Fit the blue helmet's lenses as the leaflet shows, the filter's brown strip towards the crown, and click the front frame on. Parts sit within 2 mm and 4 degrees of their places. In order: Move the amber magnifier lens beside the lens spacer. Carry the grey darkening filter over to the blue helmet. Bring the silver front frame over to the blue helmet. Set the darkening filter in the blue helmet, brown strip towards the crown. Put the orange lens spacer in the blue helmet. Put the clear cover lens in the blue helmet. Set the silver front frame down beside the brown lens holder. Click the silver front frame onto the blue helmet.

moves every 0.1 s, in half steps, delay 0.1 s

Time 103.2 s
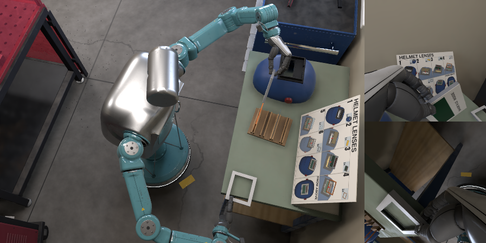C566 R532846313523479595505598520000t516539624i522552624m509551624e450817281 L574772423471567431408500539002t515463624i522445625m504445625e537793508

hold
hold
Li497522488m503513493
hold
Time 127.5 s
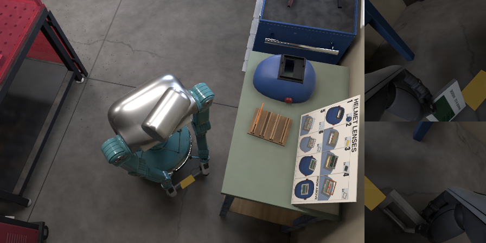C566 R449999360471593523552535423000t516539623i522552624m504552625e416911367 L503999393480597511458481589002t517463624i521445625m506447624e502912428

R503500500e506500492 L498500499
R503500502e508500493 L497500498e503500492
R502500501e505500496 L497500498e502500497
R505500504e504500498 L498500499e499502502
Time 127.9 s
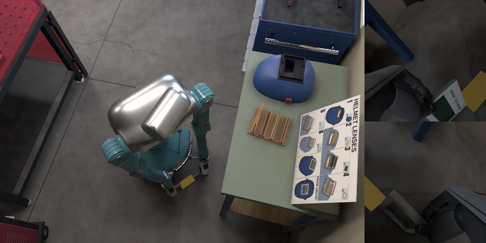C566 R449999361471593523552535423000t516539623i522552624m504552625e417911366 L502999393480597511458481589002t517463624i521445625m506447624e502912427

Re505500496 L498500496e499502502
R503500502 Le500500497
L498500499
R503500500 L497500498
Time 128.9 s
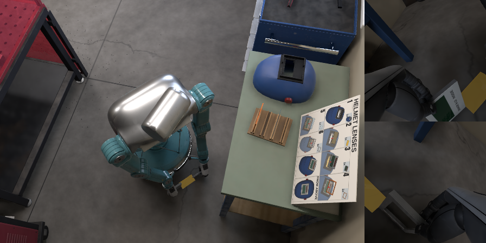C566 R450999361471593523553535423000t516539623i522552624m504552625e419910365 L502999392480597511458481589002t516463624i521445625m506447624e502912426

R498496499 L505498504498500503500
L506498502498498503500
R498496499500502497500 L503498502498498503500
Re487502490 L502498504498500503500
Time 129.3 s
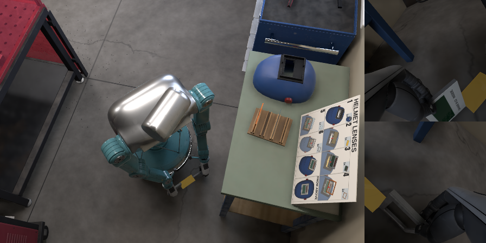C566 R450999361471593523552535423000t516539623i522552625m504552625e416911365 L502999393478597510458481589002t516463624i521445625m506447624e502912429

R498496499 L503498502498500503500
Rt504538477i497479489 L500498503498498503500
R497496500 L503496502498498503500
R499496502501500498500 L503496502498500503500
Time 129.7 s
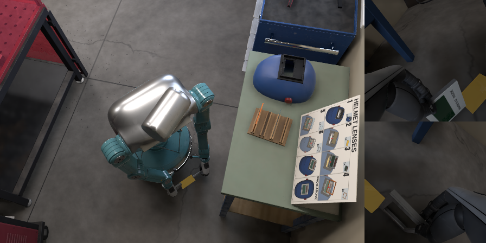C566 R450999361473593523552535422000t516539623i522552625m504552625e414911364 L503999393476597508457482589002t516463624i521445625m506447624e503912431

R497496500 L503498502498500503500
R500496500 L500498503498500503500
R498496499 L503496502498500503500
R500496500 L503496502499498504500
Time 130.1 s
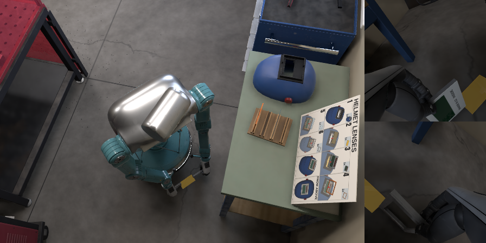C566 R450999361473593523552535422000t516539623i521552625m504552625e411912363 L503999394474596507458482589002t516463624i521445625m506447624e505912433

R498496499501500498500 L503498502499498504500
hold
L502498501
hold
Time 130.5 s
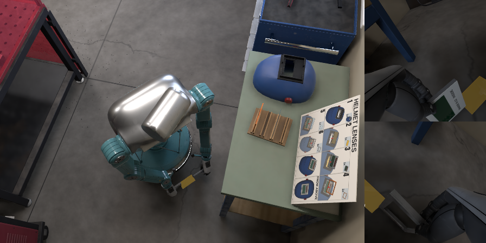C566 R450999360474594524553535422000t516539623i521552625m504552625e409912363 L504999394472596506457482589002t516463624i521445625m506447624e506912434

hold
hold
R500500500500498500500 L498500499500500497500
R500502500 L498500499501500496500
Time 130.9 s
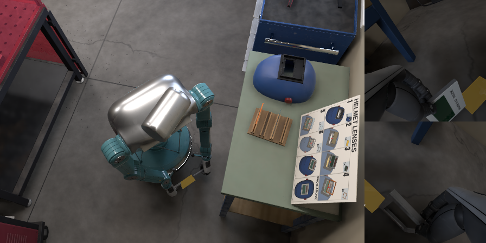C566 R450999360474593524553535422000t516539623i521552625m504552625e409912363 L504999394472596506457482589002t516463624i521445625m506447624e506912435

R497506500497498500500 L498500499502500494500
R497508500497496500500 L500500497505500491500
R497508500 L498502496506500492500
R497506500 L494504498506500492500
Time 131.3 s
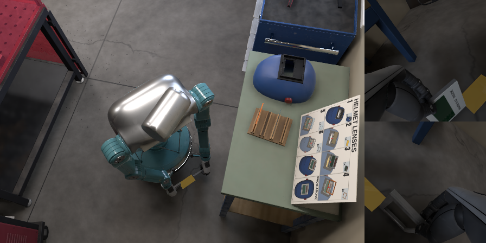C566 R449999360473594522554534423000t516539623i521552625m504552625e411912363 L504999394476597507456483588002t516463624i521445625m506447624e503912436

R498508499499500502500 L495504496505502494500
R498508499 L492504497505502494500
R502506501 L495504494505500494500
R502504501 L494504495504500495500
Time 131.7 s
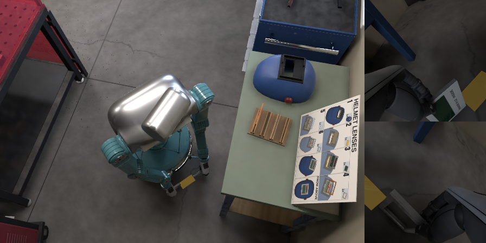C566 R449999360472594522554534423000t516539623i521552625m504552625e414911364 L503999393481598511456481588002t516463624i521445625m506447624e499912433

R503504502 L495504496
R502504501501500498500 L495504496
R503502500
R503500500501500498500e503500492 L497502498
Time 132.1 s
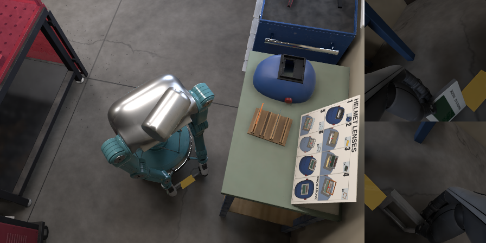C566 R449999361473594522555534423000t515539623i521552625m504552625e418911365 L502999393483598513456481588002t516463624i521445625m506447624e498912428

R504500501502500497500e500500490 L496500499
R503500502e496500492 L494500498
R504500505502500497500e496502495
Re498500496 L494502498500500500500
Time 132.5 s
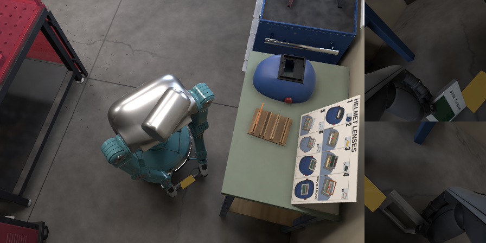C566 R450999361474594523555534424000t515539623i521552624m504552625e417911363 L501999392483598513456481588002t516463624i521445625m506447624e498911427

hold
L494500501
R503500502
Lt501462480i498523488m499513493
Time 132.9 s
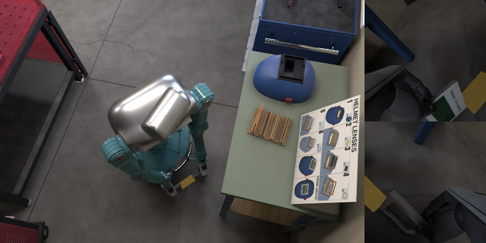C566 R450999361475594523555534424000t515539623i521552624m504552624e417911362 L501999392484598513456481588002t516463624i521445625m506447624e498911427

hold
hold
R500498503502500497500 Lm500512494
R499496502504502495500
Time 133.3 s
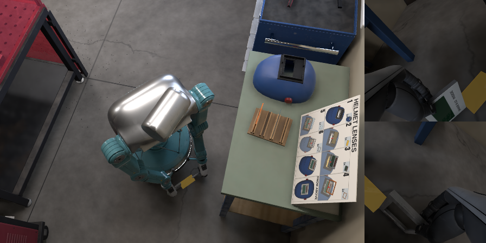C566 R450999361475594523555534424000t515539623i521552624m504552624e417911362 L501999392484598513456481588002t515463624i521445625m505447624e497912427

R494496498505502491500
R494492495507500488500 Lm501511495
R489490494510500487500
R491488495510502487500
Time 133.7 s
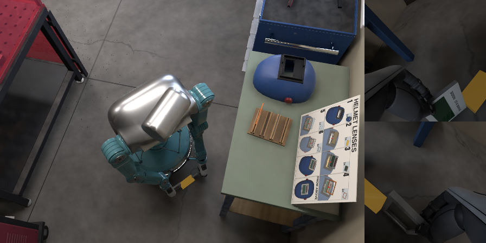C566 R449999360480594526557533425000t516539623i521552625m504551624e410912359 L501999392484598513456481588002t515463624i521445625m504446625e497912427

R494486498509502489500
R497486498507502491500
R498488499505500494500
R500490500504500495500
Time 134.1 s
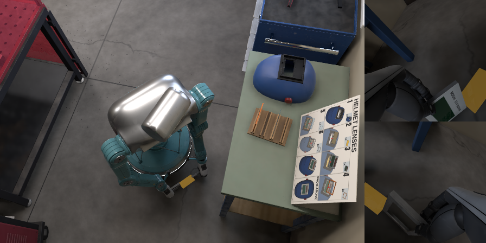C566 R448999360487594532558533426000t516539623i521552625m504551624e401911355 L501999392484598513456481588002t515463624i521445625m504446625e497911427

hold
hold
hold
R498498499502500494500
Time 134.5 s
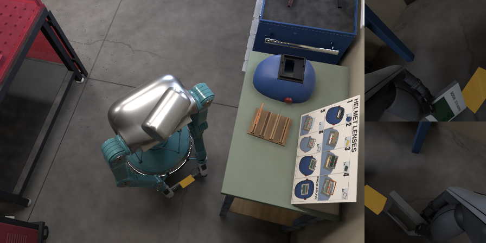C566 R447999360489594533559533426000t516539623i521552625m504551624e399911354 L501999392484598513456481588002t515463624i521445625m504446625e497911427

R497496498505500491500
R492492497509502489500
R494488498511502486500
R497484500509502485500
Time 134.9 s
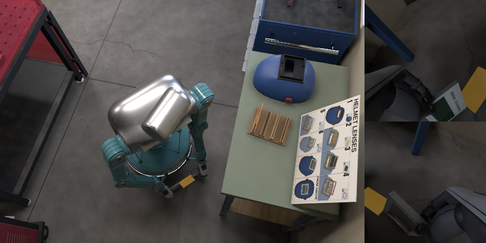C566 R447999360493593536560533427000t516539623i521552625m504551624e396911353 L501999392484598513456481588002t515463624i521445625m504446625e497911427

R500484503507500488500
R505486504506500492500
R506490505505500494500
R506492505 Lt504463480m501512493
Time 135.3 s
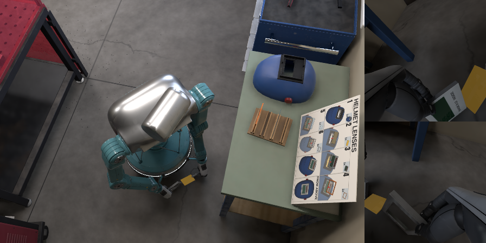C566 R447999360501591541563532429000t515539623i521552625m504552624e390909351 L501999392484598513456481588002t514463624i521445625m504446625e497911427

R502496501
hold
R500498500
hold
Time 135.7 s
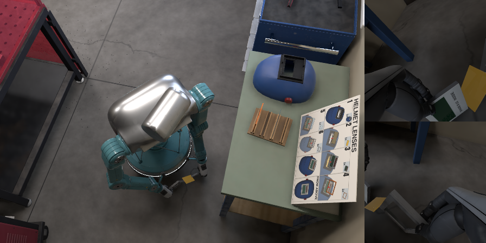C566 R448999361503591542563531429000t515539623i521552625m504552625e390909350 L500999392483598513456481588002t514463624i521445625m503445625e497911427

hold
hold
R502502501
R506502502
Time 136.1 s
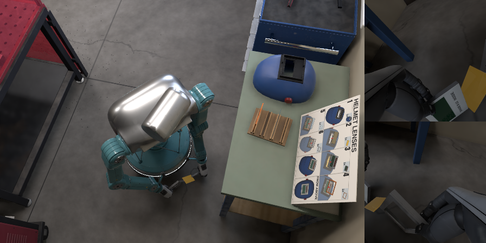C566 R448999361503591542563531429000t515539623i521552625m504552625e389909350 L500999392483598513456481588002t514463624i521445625m503445625e497911427

R511500506
R512500507
R514500508
R515500507497498500500
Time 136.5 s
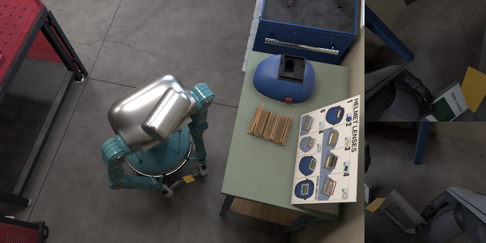C566 R450999362502591542563531429000t515539623i521552625m504552625e391910351 L501999392484598513456481588002t514463624i521445625m503445625e497911427

R512500507
R512502507500498500500
R514502508 L504498501
R514500508500498500500 L504494501
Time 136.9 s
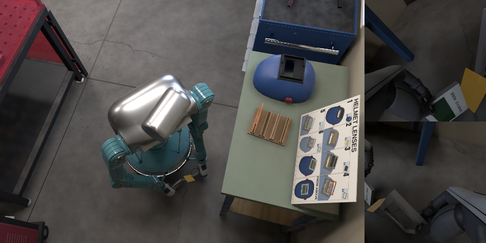C566 R453999363502591541564531429000t515539623i521552625m504552625e393910352 L501999392484598513456481588002t514463624i521445625m503445625e497911427

R514502508 L502492504498498499500
R514504508497500500500 L498492506496496499500
R514502508497500500500 L497492510494494501500
R511502509 L497492510493492499500
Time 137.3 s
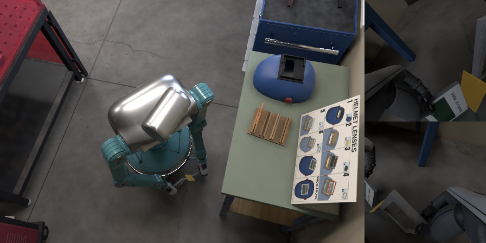C566 R456999365501591541564530430000t515539623i521552625m504552625e396911354 L501999393484598511455482587002t514463624i521445625m503445625e495912432

R514502508 L495490509491492498500
R511504509499498502500 L495490509493492499500e490498525
R512504507497498500500e516502502 L497490510493490499500e493498525
R512502507 L499492512493490499500
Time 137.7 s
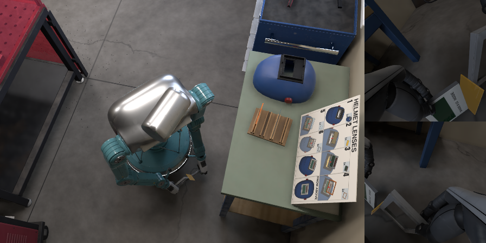C566 R458999367501592540565530430000t515539623i521552625m504552625e399911356 L500999395484599505449487585002t514463624i521445625m503445625e492911438

R511502506 L498494509494494498500
R506502505 L501494506496496499500
hold
hold
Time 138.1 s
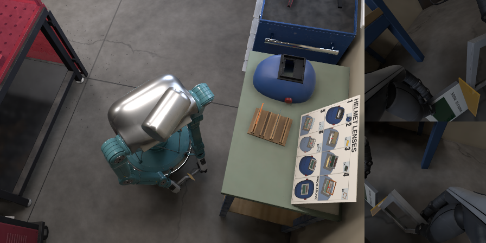C566 R460999368501592539565529430000t515539623i521552625m504552625e402912357 L500999396484599500445491583002t514463624i521445625m503445625e491910441

hold
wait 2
L498500499
hold
hold
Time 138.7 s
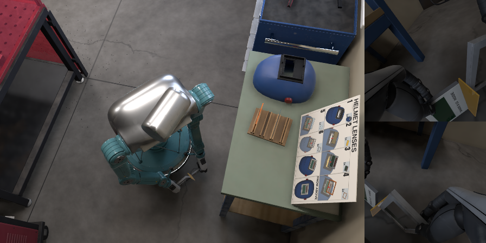C566 R460999368501592539565529430000t515539623i521552625m504552625e402912357 L500999396484599500445491583002t514463624i521445625m503445625e491910441

hold
R502500501
R502500504
R504500505
R504500505 L498500499
R505500506 Lt505463480m502513493
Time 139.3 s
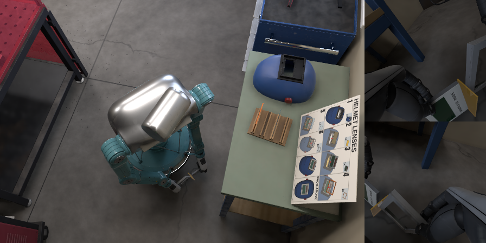C566 R461999369501592539565529430000t515539623i521552625m504552625e402912357 L500999396484599500445491583002t514463624i521445625m503445625e491910441

R505498506 Le506500502
R508496506
R508496506 L498500499m500516491
R508498503
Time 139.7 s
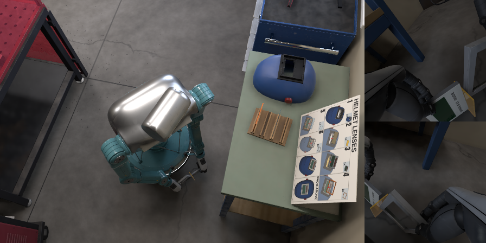C566 R462999370501592539565529430000t515539623i521552625m504552625e403912358 L500999396484599500445491583002t515463624i521445625m505445625e491911441

R508498503 Lt505463480m499517490
R506498502 Li498522489m498518489
R503498502
Lm500516491
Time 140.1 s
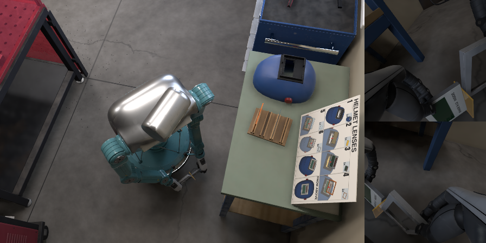C566 R463999371500592539565529430000t516539623i521552625m504552624e404912359 L500999396484599500445491583002t515463624i521445625m506446624e491911441

Li498523487m501513493
Li499524487m502511495
Lm502509495
Li498522488m501512494
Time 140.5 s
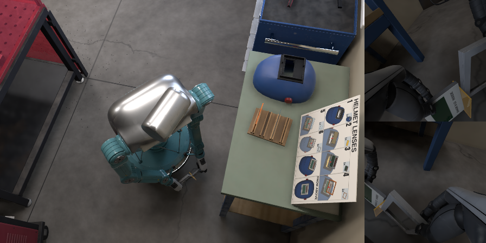C566 R463999371500592539565529430000t515539623i521552625m504552624e404912359 L500999396484599500445491583002t515463624i522445625m503446624e491911441

hold
Li498524488m503510495
Lm503508496e508500503
Lm503510495
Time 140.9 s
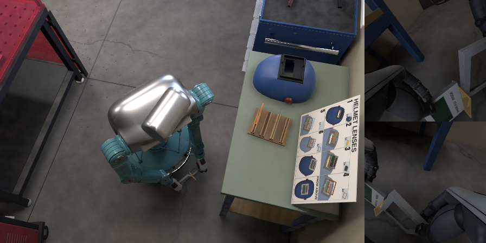C566 R463999371500592539565529430000t515539623i521552625m504552624e404912359 L499999396484599500445491583002t515463624i521445625m502446624e491911441

R502498501 L500500500i497522488m501514493e514502505
Le517502508
Lm502512494
Li497522489m504509496e514502505
